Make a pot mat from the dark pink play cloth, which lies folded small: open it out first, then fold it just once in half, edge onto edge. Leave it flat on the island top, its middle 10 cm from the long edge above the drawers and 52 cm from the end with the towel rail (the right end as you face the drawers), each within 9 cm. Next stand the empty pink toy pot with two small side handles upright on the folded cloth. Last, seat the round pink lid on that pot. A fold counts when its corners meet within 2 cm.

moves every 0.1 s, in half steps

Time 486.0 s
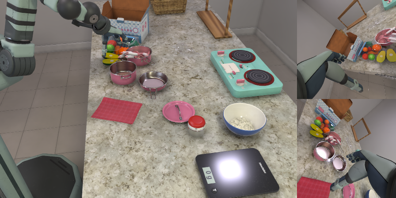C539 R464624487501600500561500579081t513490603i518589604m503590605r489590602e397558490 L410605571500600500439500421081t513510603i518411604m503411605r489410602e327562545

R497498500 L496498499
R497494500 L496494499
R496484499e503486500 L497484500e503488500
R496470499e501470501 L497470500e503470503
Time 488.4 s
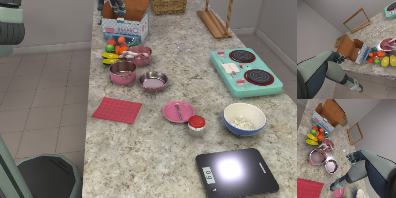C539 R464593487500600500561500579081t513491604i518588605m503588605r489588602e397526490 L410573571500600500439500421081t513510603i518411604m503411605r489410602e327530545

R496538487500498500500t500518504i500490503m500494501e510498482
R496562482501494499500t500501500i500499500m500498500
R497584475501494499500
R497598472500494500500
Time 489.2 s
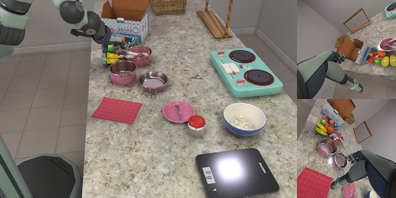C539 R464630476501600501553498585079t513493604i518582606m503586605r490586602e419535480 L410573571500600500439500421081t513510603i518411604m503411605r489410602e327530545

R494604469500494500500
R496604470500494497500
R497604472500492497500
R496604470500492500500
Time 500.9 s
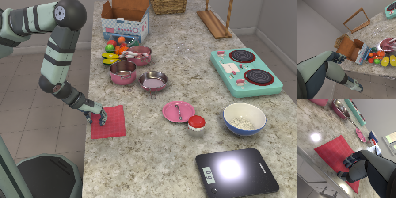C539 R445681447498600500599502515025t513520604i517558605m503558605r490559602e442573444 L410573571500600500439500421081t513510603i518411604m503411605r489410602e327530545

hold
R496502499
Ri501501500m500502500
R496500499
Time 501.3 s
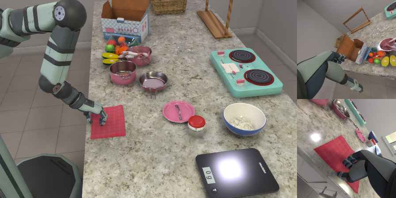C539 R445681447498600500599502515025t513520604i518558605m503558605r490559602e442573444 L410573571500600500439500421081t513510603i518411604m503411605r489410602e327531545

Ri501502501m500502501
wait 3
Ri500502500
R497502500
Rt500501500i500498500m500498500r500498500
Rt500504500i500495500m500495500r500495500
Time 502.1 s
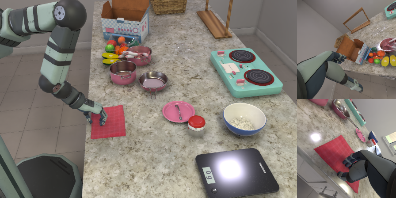C539 R445681447498600500599502515025t513520604i518558605m504558605r490559602e442573444 L410573571500600500439500421081t513510603i518411604m503411605r489410602e327531545

Rr500495500
Rt500504500i500495500m500495500r500495500
Rt500503500i500495500m500495500r500495500
Rt500503500i500495500m500495500r500495500
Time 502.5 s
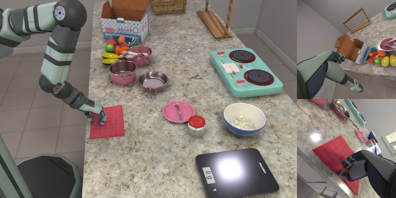C539 R445681447498600500599502515015t513524604i518552605m504552605r490553602e442573444 L410573571500600500439500421081t513510603i518411604m503411605r489410602e327531545

Rt500503500i500495500m500495500r500495500
Rt500504500i500495500m500495500r500495500
Rt500504500i500495500m500495500r500495500
Rt500504500i500495500m500495500r500494500
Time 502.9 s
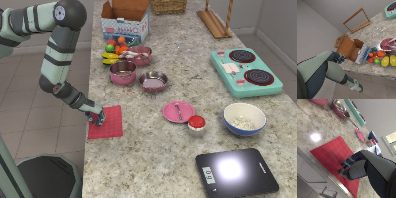C539 R445681447498600500599502515005t513528604i518546605m504546605r490547602e442573444 L410573571500600500439500421081t513510603i518411604m503411605r489410602e327530545

Rt500504500i500495500m500495500r500494500
Rt500504500i500495499m500495500r500494500
Rt500505500i500495499m500495500r500495500
Rt500506500
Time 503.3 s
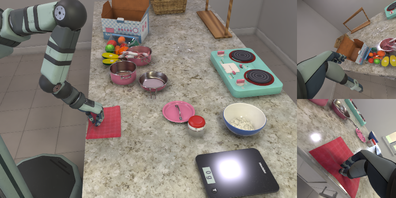C539 R445681447498600500599502515000t513529605i518542605m504541606r489540603e442573444 L410573571500600500439500421081t513510603i518411604m503411605r489410602e327530545

Rt500505499i500498500m500499500
Rt501511497i499495498m500497498
Rt501515495i499492497m500495498
Rt501516495
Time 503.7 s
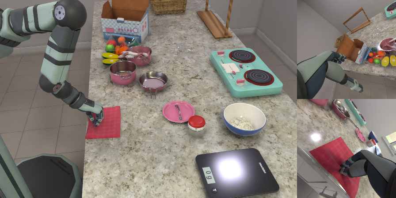C539 R445680447498600500599502515000t513531605i518541605m503540606r489538603e442573444 L410573571500600500439500421081t513510603i518411604m503411605r489410602e327531545

R496500499
R497494500m501495498
R499486499t501516495i498492497
R503474500499500501500i498491496
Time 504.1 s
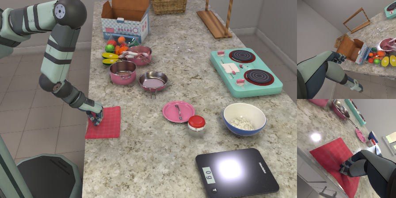C539 R445679447498600500599502515000t513531605i519541605m503539606r489538603e442572445 L410573571500600500439500421081t513510603i518411604m503411605r489410602e327531545

R503466500
R501468501
R499478501
R500488500t501516494
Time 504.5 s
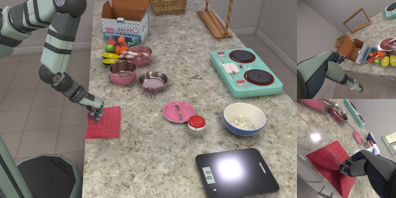C539 R446674448497600500599503515000t513532606i520540605m503539606r489538603e442566451 L410573571500600500439500421081t513510603i518411604m503411605r489410602e327530545

hold
hold
hold
hold
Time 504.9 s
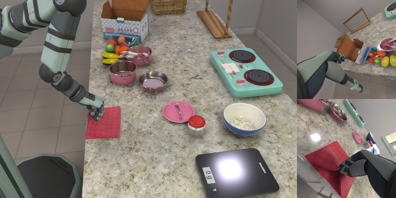C539 R447673447497600500599503515000t513532605i520540605m503539606r489538603e441566451 L410573571500600500439500421081t513510603i518411604m503411605r489410602e327530545

R503490500
R513482501499500501500
R531470506499500504500
R548460508499500504500
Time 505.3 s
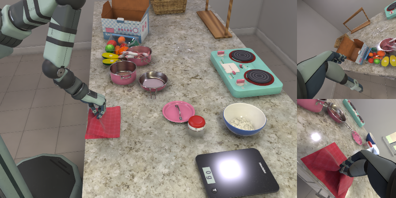C539 R450670448496600499599505515000t513532605i520540605m503539606r489538603e441561458 L410573571500600500439500421081t513510603i518411604m503411605r489410602e327530545

R568454511499500507500
R582456511497500511500
R593466514497502514500
R596482514497502514500
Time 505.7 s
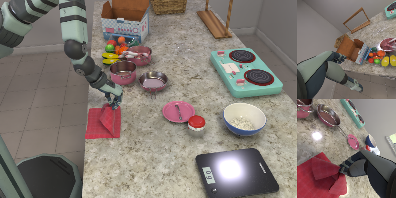C539 R466662451488599498598512515000t513532605i520540605m503539606r489538603e438554476 L410573571500600500439500421081t513510603i518411604m503411605r489410602e327530545

R596502514497502514500
R593520514499500513500
R586540512499500513500
R574554511499500510500
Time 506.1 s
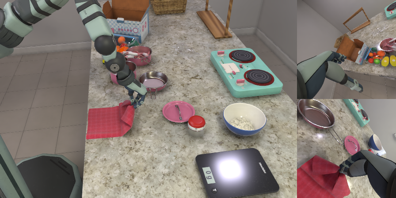C539 R484664454479598497597521514000t513532605i520540605m503539606r489538603e441561480 L410573571500600500439500421081t513510603i518411604m503411605r489410602e327530545

R558558510499502507500
R541556507500502506500
R525542503500500503500
R514526500
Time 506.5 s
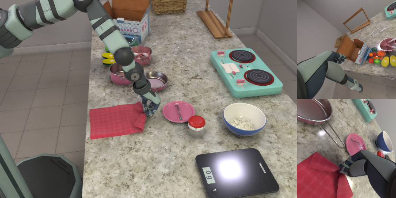C539 R496678456473596496595528513000t513532605i520540605m503539606r489538603e446573476 L410573571500600500439500421081t513510603i518411604m503411605r489410602e327530545

R504512501
hold
hold
hold
R497498500500500500500t501514495i497493497m500496498r500501500
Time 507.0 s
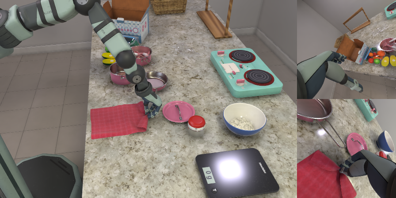C539 R497679457473596496595527514000t513532605i520540605m503539606r489538603e447575476 L410573571500600500439500421081t513510603i518411604m503411605r489410602e327530545

Rt500506497i498500499m500504499r499507500
Rt500494499i499511501m500515501r499515501
Rt500488499i500517500m500515500r500515500
Rt501486500i499518500m500513499r500516500
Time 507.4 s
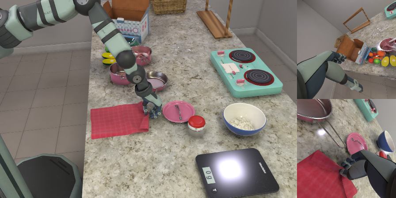C539 R497679457473596496595527514014t512526604i519552605m503552606r489552603e447575476 L410573571500600500439500421081t513510603i518411604m503411605r489410602e327530545

Rt500491500i499511500m500509499r501509499
Rt500497500i499504500m500505499
Rm500503500
R497496500500500497500i500499500
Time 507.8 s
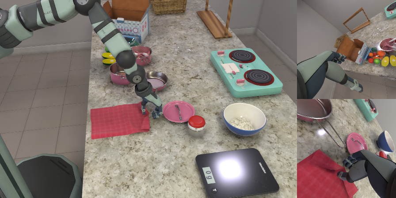C539 R497679457473596496595527514027t513520604i518559605m503559605r490559602e447575476 L410573571500600500439500421081t513510603i518411604m503411605r489410602e327530545

R497498500501500493500
R494498500501500484500
R492498500504500473500
R492496500504500465500
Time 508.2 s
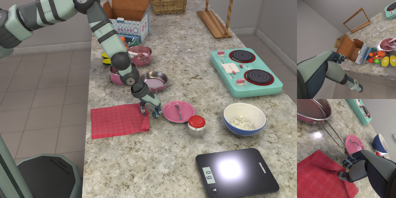C539 R497679457483599497598517514026t513520604i518559605m503559605r490559602e447573476 L410573571500600500439500421081t513510603i518411604m503411605r489410602e327530545

R490498499505500463500
R493498499504500465500
R499500499504500467500
R513500501504500470500
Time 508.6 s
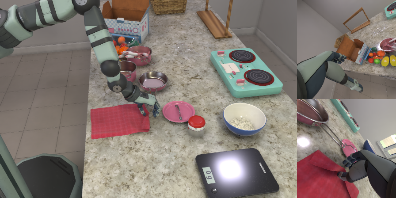C539 R497679457511599502598489514026t513520604i518559605m503559605r490559602e447574474 L410573571500600500439500421081t513510603i518411604m503411605r489410602e327530545

R530498504503500477500
R542494508501500484500
R547490507500500489500
R541478507
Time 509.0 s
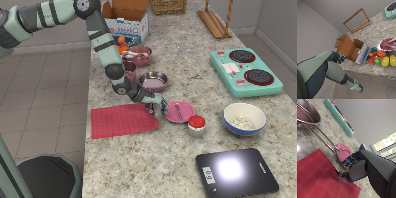C539 R507678458522598503597478514026t513520604i518559605m503559605r490559602e448577472 L410573571500600500439500421081t513510603i518411604m503411605r489410602e327530545

R525456506500502500500
R506444503500506506500
R482452501500516508500
R463466500500526511500
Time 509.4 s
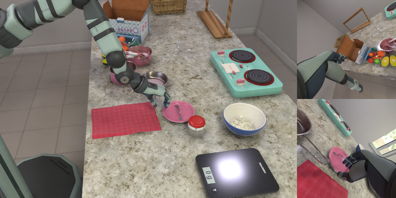C539 R507669459518598501598482506026t513520604i518559605m503559605r490559602e445569475 L410573571500600500439500421081t513510603i518411604m503411605r489410602e327530545

R452480500500532511500
R448488499500534511500
R445490499500536514500
R446490497501536513500
